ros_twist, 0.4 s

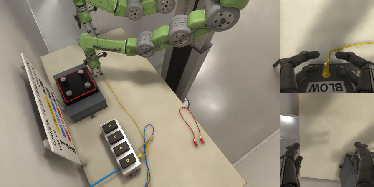R 378 -417 186, 0 0 -100, 0 100 0, 126, tips 18 -74 147, 18 74 147, -18 74 147, -18 -74 147. L 475 -230 40, 0 0 -100, 22 98 0, 32, tips 18 24 131, 18 -24 130, -18 -24 131, -18 24 131. Base. Camera 700 440 895, -34 -38 -86, -76 65 1

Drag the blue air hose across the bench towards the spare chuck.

right_twist: {linear: {x: 0.001, y: -0.001, z: -0.001}, angular: {x: 0.00, y: 0.00, z: 0.00}}
right_gripper: {position: 0.126}
right_thumb: {thumb_x: 0.000, thumb_y: 0.000, thumb_z: 0.000}
right_index: {index_x: 0.000, index_y: 0.000, index_z: 0.000}
right_middle: {middle_x: 0.000, middle_y: 0.000, middle_z: 0.000}
right_ring: {ring_x: 0.000, ring_y: 0.000, ring_z: 0.000}
left_twist: {linear: {x: -0.045, y: 0.104, z: 0.091}, angular: {x: -0.01, y: 0.00, z: 0.11}}
left_gripper: {position: 0.032}
left_thumb: {thumb_x: 0.000, thumb_y: 0.000, thumb_z: 0.000}
left_index: {index_x: 0.000, index_y: 0.000, index_z: 0.000}
left_middle: {middle_x: 0.000, middle_y: 0.000, middle_z: 0.000}
left_ring: {ring_x: 0.000, ring_y: 0.000, ring_z: 0.000}
cmd_vel: {linear: {x: 0.000, y: 0.000}, angular: {z: 0.000}}
